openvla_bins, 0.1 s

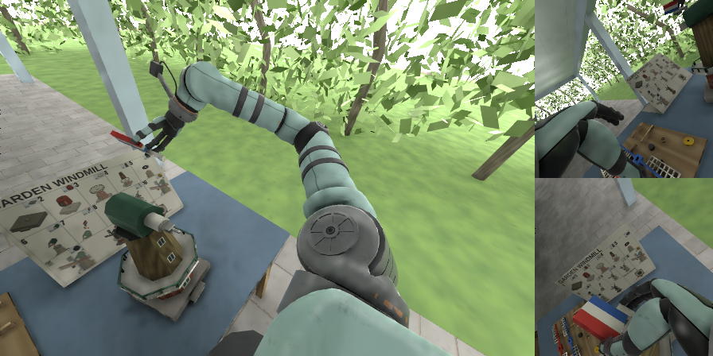R -294 -77 419, -66 67 -34, -28 21 94, 49, tips 13 7 105, 18 68 105, 4 69 105. L -524 397 82, -7 44 90, 48 80 -35, 81, tips 13 11 103, 18 -89 104, 4 -90 105. Base. Head -56 36. Camera 668, 10 -76 -64

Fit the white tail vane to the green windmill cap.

122 131 122 113 133 126 110 128 128 128 128 128 128 128 128 128 128 128 128 128 128 128 255 128 128 128 128 128 128 128 128 128 128 128 128 128 128
